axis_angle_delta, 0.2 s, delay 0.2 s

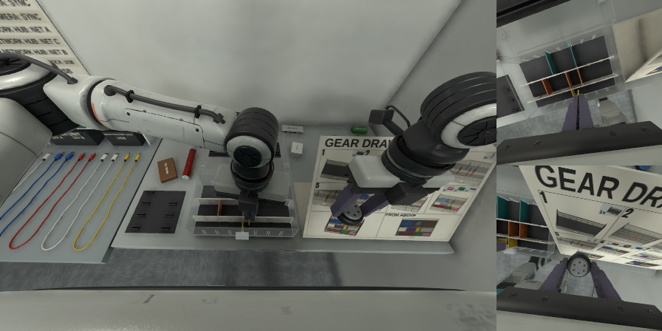R 299 -234 156, 0 0 -100, 0 -100 0, 56. L 307 -5 111, 0 1 -100, -17 -99 -1, 2. Base. Head 0 52. Camera 145 0 518, 62 0 -79, 0 -100 0

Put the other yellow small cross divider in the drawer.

right position: 0.0 0.0 0.0; rotation: 0.95 -0.12 -0.30 0.2; gripper: 4.9
left position: 0.0 -4.5 -1.1; rotation: -0.06 0.02 1.00 9.2; gripper: 0.0
base: 0.0 0.0 0.0
head: 0.1 0.0
